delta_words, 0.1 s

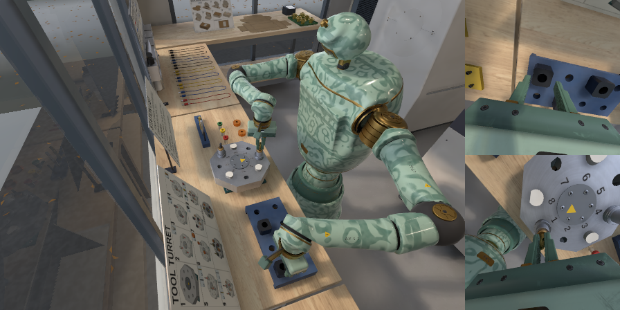R 100 680 692, 0 100 0, -100 0 7, 9. L 136 719 230, 0 100 0, -28 0 96, 48. Base. Camera 1621, -2 73 69, 100 3 0

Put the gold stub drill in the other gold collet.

R left 1 down 3 away 1 tipaway 1 open 39 L left 1 B500500500
